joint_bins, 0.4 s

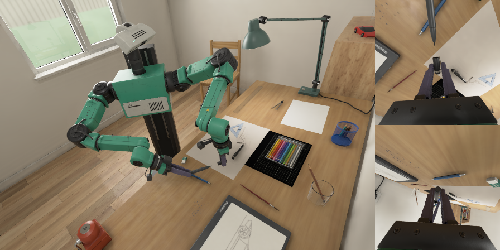R joints 69 25 -96 104 77 -28 -24, 427 167 812, 5 80 -60, -98 -8 -18, 13. L joints -40 126 21 112 110 -68 132, 409 331 833, -14 6 -99, -98 -12 13, 19. Torso joints 679. Camera 965 223 1499, -79 -3 -61, 8 99 -14

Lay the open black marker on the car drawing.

128 128 128 128 130 128 126 0 128 127 128 127 128 128 127 0 128
